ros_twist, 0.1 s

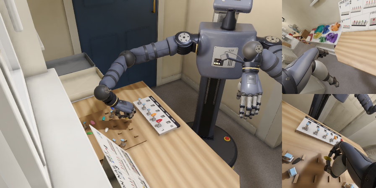R 442 -480 59, -2 1 -100, -37 93 2, 4, tips 18 32 107, 18 59 108, 7 44 67, -9 40 59, -21 40 54. L 527 24 276, 0 0 -100, -100 0 0, 96, tips 15 12 123, 21 -106 124, 4 -106 125, -13 -107 122, -28 -104 102. Base. Camera 1306 -228 873, -79 -16 -59, -18 98 -2

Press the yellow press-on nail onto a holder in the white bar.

right_twist: {linear: {x: -0.034, y: 0.039, z: 0.033}, angular: {x: -0.01, y: 0.05, z: -0.66}}
right_gripper: {position: 0.000}
right_thumb: {thumb_x: 0.000, thumb_y: 0.000, thumb_z: 0.000}
right_index: {index_x: 0.000, index_y: 0.000, index_z: 0.000}
right_middle: {middle_x: 0.000, middle_y: 0.000, middle_z: 0.000}
right_ring: {ring_x: 0.000, ring_y: 0.000, ring_z: 0.000}
right_little: {little_x: 0.000, little_y: 0.000, little_z: 0.000}
left_twist: {linear: {x: 0.000, y: 0.000, z: 0.000}, angular: {x: 0.00, y: 0.00, z: 0.00}}
left_gripper: {position: 0.096}
left_thumb: {thumb_x: 0.000, thumb_y: 0.000, thumb_z: 0.000}
left_index: {index_x: 0.000, index_y: 0.000, index_z: 0.000}
left_middle: {middle_x: 0.000, middle_y: 0.000, middle_z: 0.000}
left_ring: {ring_x: 0.000, ring_y: 0.000, ring_z: 0.000}
left_little: {little_x: 0.000, little_y: 0.000, little_z: 0.000}
cmd_vel: {linear: {x: 0.000, y: 0.000}, angular: {z: 0.00}}
